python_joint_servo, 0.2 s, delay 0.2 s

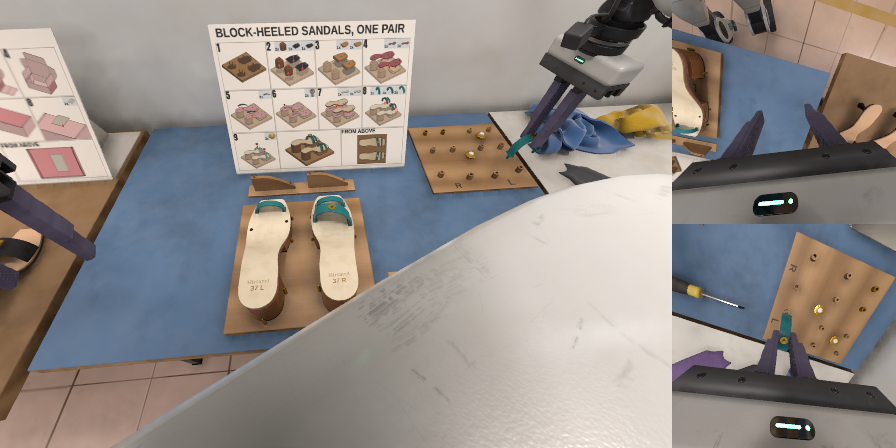R joints 79 98 -72 85 -89 97 -88, 311 -635 118, 0 0 -100, 97 -26 0, 19. L joints 110 43 -100 101 105 -91 52, 456 202 158, 0 0 -100, 7 100 0, 76. Torso joints 352. Head -31 55. Camera 132 -38 460, 49 -30 -82, -52 -85 0
right.servo_j([1.377, 1.718, -1.252, 1.491, -1.551, 1.700, -1.529])
right.gripper.move(0.019)
left.servo_j([1.927, 0.759, -1.751, 1.762, 1.838, -1.593, 0.916])
left.gripper.move(0.076)
torso.move(0.352)
head.move(-0.549, 0.958)

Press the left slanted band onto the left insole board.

right.servo_j([1.402, 1.672, -1.146, 1.671, -1.525, 1.828, -1.301])
right.gripper.move(0.000)
head.move(-0.547, 0.958)
